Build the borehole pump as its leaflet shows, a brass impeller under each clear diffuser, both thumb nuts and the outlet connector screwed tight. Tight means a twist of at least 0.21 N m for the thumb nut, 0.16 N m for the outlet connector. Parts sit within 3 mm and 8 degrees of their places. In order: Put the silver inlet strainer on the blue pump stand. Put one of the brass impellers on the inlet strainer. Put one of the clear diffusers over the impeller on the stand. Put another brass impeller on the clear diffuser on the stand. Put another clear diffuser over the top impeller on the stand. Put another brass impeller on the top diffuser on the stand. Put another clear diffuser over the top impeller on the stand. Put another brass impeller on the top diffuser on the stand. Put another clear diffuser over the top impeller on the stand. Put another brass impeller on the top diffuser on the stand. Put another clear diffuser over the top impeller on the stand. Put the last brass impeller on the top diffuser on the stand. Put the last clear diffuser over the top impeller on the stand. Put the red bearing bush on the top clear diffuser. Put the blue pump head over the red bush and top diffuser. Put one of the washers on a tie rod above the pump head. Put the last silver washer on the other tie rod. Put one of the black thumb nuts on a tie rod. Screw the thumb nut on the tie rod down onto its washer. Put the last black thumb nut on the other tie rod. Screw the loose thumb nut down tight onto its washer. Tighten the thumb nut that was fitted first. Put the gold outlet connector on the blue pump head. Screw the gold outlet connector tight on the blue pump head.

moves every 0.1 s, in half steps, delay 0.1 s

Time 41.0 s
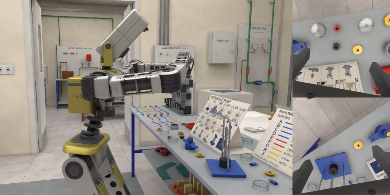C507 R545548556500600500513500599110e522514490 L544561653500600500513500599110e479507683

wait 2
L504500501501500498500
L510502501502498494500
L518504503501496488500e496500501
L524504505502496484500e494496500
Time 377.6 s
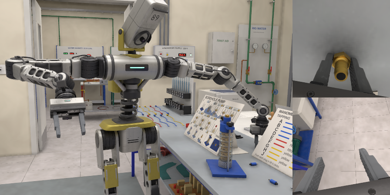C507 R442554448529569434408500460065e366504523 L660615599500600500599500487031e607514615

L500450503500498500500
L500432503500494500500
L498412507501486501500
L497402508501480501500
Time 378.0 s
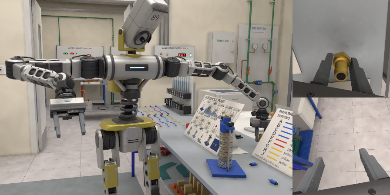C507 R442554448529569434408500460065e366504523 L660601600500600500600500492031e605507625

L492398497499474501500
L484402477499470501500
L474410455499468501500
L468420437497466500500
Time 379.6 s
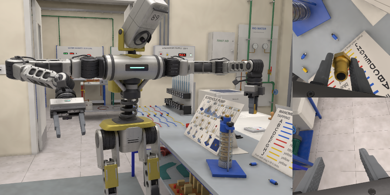C507 R442554448529569434408500460065e366504523 L622555546501600499565500576031e607504617

L417484433501470501500
L417482435500470503500
L421486440500472503500
L431488444500474500500
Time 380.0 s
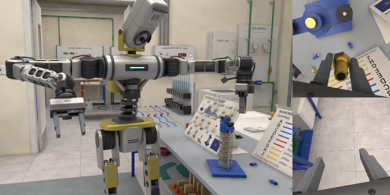C507 R442554448529569434408500460065e366505523 L604552531500600500547500588031e609503603

L450490459500480500500
L470492476499488501500
L486496488
hold
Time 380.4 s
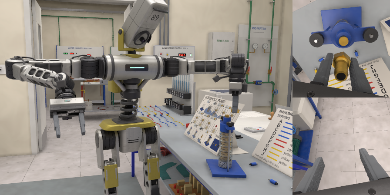C507 R442554448529569434408500460065e366505523 L596550525500600500538500593031e609503596

L500500500
hold
L499500501
L494500503
L489502505
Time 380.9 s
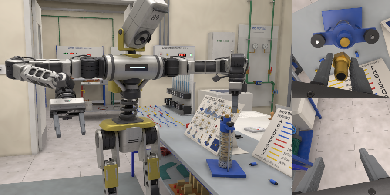C507 R442554448529569434408500460065e366505523 L596550525500600499538501593031e609503596

L479504509
L470506512
L473504509
L483504505
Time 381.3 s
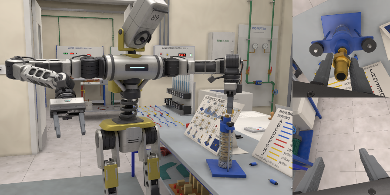C507 R442554448529569434408500460065e366505523 L590551527500600499538501593031e609503597

L493508504e498496504
L497514503e500496503
L500514500
L500510500
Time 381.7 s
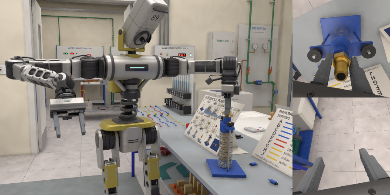C507 R442554448529569434408500460065e366505523 L589554528500600499538501593031e609503598

L500506500
hold
hold
L500502500500542500500
L500502500500586500500
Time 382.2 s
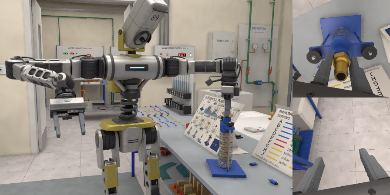C507 R442554448529569434408500460065e366505523 L589554528500600499541501591031e609503598

L500502500500602500500
L500502500500602500500
L500502500500602500500
L500502500500602500500e500496497
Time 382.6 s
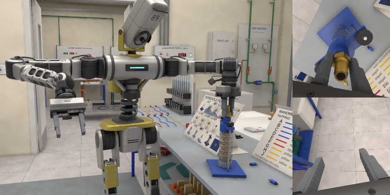C507 R442554448529569434408500460065e366505523 L589555528499600499593501538031e609504598

L500502500500602500500
L500502500500602500500
L500502500500602500500
L500502500500602500500
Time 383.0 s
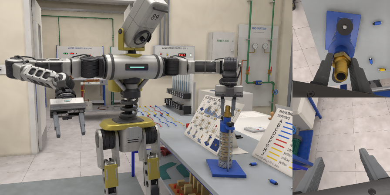C507 R442555448529570434408500460065e366504523 L589555528499600500593501463031e609504597

L500502500499602499500e501496499
L500502500499602499500
L500502500500602500500
L500500500500602500500
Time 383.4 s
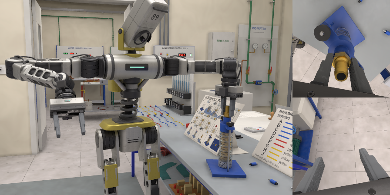C507 R442555448529569434408500460065e366504523 L589555528499600500541501409030e609504597

L500500500500602500500
L500500500499602499500
L500500500499602499500e501496499
L500500500499602499500
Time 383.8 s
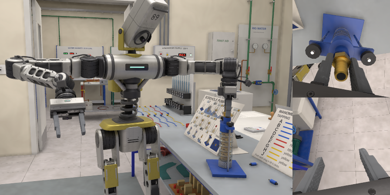C507 R442554448529569434408500460065e366504523 L589555528499600501466500406030e609504597

L501500499499602499500
L501500499499602499500
L501500499499602499500
L501500499499600499500e501496501
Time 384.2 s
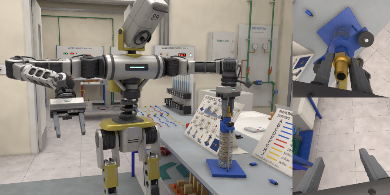C507 R442554448529569434408500460065e366504523 L589555528500600501410500456030e609504597

L501500499499582499500
L501500499499558499500
L501500499499530499500
L501500499499510499500
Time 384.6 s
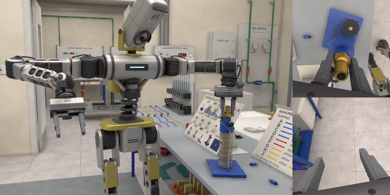C507 R442554448529569434408500460065e366504523 L589555528500600501400500508030e609504597

hold
hold
L500502500499500499515
L500502500497492500511
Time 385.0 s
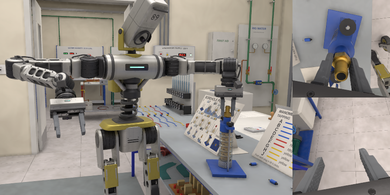C507 R442554448529569434408500460065e366504523 L589555528500600501401500510031e609504597

L500500500500454500500
L500500500500414500500
L500500500500396500500e499494501
L500500500500392500500
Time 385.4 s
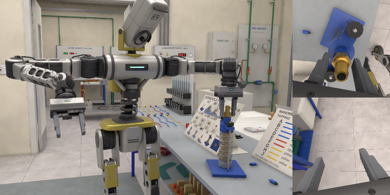C507 R442555448529569434408500460065e366504523 L589555528500600500405500468041e609504597

L500500500500392500500
L500502500500392500500
L500500500500392500500
L500500500500392500500
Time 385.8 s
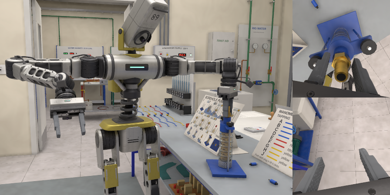C507 R442554448529569434408500460065e366504523 L589555528500600500459500409041e609504597

L500500500500392500500e501496499
L500500500500392500500
L499498501500392500500
L499500501501392501500
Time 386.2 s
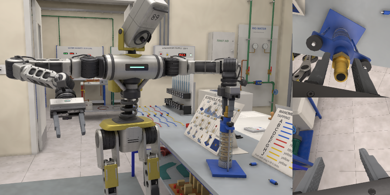C507 R442554448529569434408500460065e366504523 L589555528500600500538500408041e609504597

L500500500501392501500e501496499
L500500500500392500500
L500500500500394500500
L500502500500394500500
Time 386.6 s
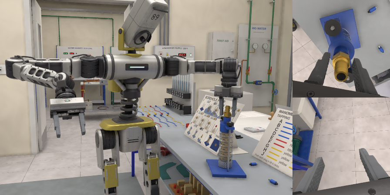C507 R442554448529569434408500460065e366504523 L589555528500600500593500464041e609504597

L501500499500392500500
L500500500500392500500e501496499
L500500500500392500500
L500500500500392500500
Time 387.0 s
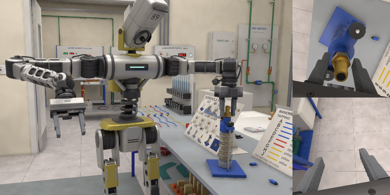C507 R442555448529570434408500460065e366504523 L589555528500600500590500543041e609504597

L500500500500392500500
L500500500500392500500e499494501
L500500500500392500500
L500498500499392501500
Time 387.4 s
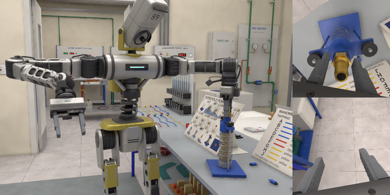C507 R442554448529569434408500460065e366504523 L589555528500600500531500595041e609503597

L500500500499392501500
L500500500500396500500
L500500500500414500500
L500500500500438500500
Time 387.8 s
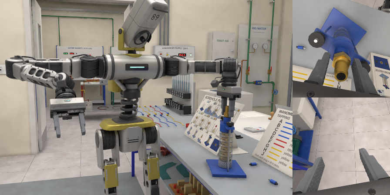C507 R442554448529569434408500460065e366504523 L589555528500600500455500589041e609504597

L500500500500468500500
L500500500500490500500
hold
L500500500500500500476
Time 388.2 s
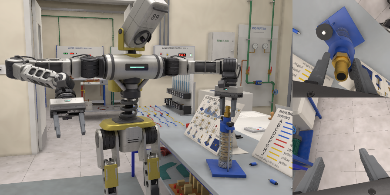C507 R442554448529569434408500460065e366504523 L589555528500600500437500578041e609504597

hold
hold
hold
L500500500500508500500
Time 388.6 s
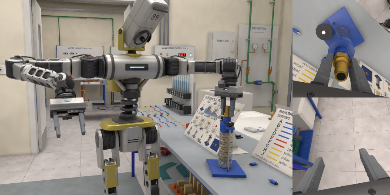C507 R442554448529569434408500460065e366504523 L589555528500600500437500578030e609504597

Re500502500 L500500500500546500500e500494500
L500500500500586500500
L500500500500604500500
L500500500500608500500
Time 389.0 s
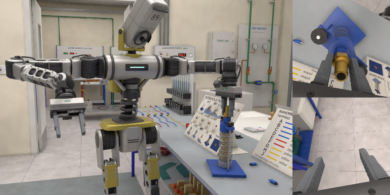C507 R442554448529569434408500460065e366504523 L589555528500600500475500597030e609504598

L500500500500608500500
L500500500500608500500e501496499
L500500500500608500500
L500500500499608499500
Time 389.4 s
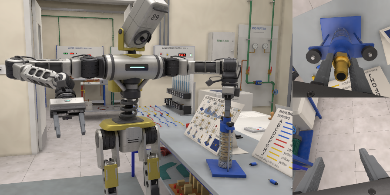C507 R442554448529569434408500460065e366504523 L589555528499600500554500584030e609503597

L500500500499608499500
L500500500500608500500
Re500502500 L500500500500608500500e500496500
L500500500499608499500
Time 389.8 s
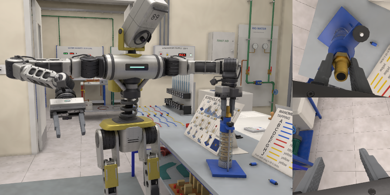C507 R442555448529570434408500460065e366504523 L589555528499600500598501519030e609504597

L500500500499608499500
L500500500499608499500
L500500500499608499500
L500500500499608499500e501496501
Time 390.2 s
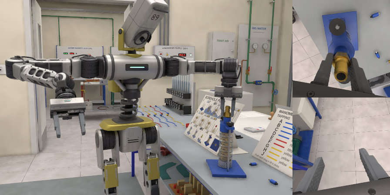C507 R442554448529569434408500460065e366504523 L589555528500600501581501442030e609504597

L500500500499608499500
L500500500499608499500
L500500500499608499500
L500500500499608499500
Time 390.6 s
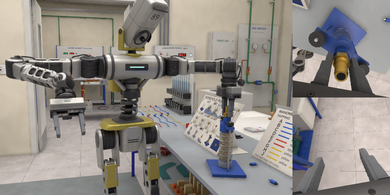C507 R442555448529569434408500460065e366504523 L589555528500600501514501401030e609504597

L500500500499608501500e503496503
L500500500499608501500
L500500500499608499500
L500500500500608500500
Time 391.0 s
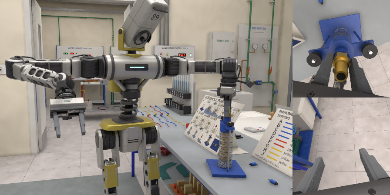C507 R442555448529569434408500460065e366504523 L589555528500600501437501422030e609504597

L500500500499608501500
L500500500499606501500
L500500500500586500500e499494501
L500500500500562500500
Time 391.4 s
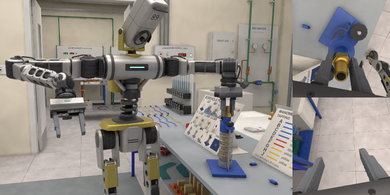C507 R442554448529569434408500460065e366504523 L589555528500600500401500489030e609504597

L500500500500534500500
hold
hold
L500500500500500500515
